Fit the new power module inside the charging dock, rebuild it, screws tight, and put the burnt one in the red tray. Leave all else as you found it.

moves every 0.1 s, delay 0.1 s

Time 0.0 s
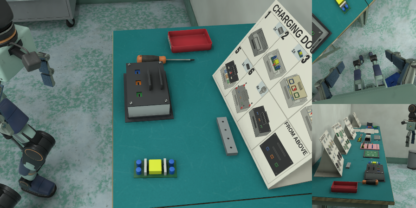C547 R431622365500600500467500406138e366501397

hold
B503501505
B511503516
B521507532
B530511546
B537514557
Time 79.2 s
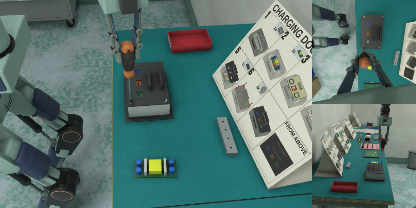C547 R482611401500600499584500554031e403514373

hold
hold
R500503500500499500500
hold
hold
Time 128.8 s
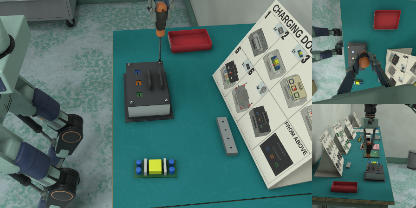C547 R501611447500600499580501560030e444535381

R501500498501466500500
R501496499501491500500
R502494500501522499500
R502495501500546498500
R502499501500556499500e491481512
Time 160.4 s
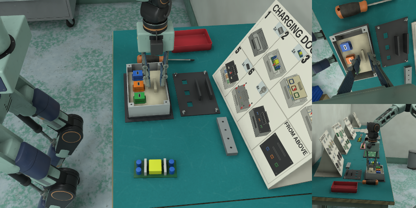C547 R498654423500600500599500511030e443544369

hold
hold
hold
hold
hold
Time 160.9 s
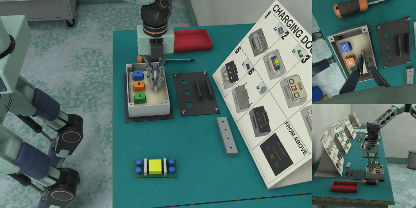C547 R498655423500600500599500511007e443544369

hold
R500495500
R500488500
R500477500e491490498
R500470499e489488498
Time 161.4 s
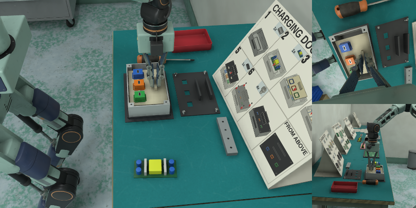C547 R498652423500600500599500511007e441541369

R503478495500500500500
R507493489
R519500474
R529500459
R534500451e502519487
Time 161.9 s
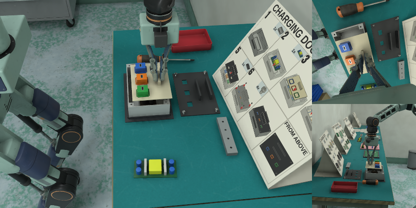C547 R504644415500600500599500511007e439542366

R535500450e504520489
R535499450e507520493
R536499448e510521496
R536500449
R535501452
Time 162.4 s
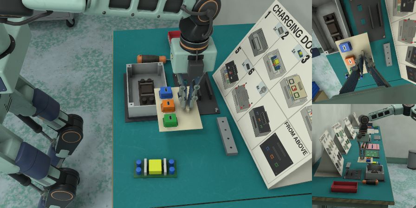C547 R524644387499600501599501511007e443555362

R527503463
R519508474
R510522487
R503536497e505520497
R500536501
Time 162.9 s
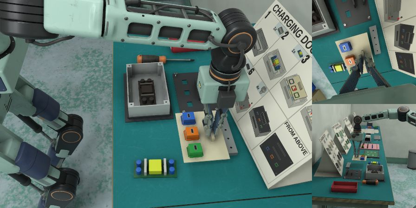C547 R535652372500600500599500511007e449565364

R500527501
R500517500
R500511500
R500505501
R500501501
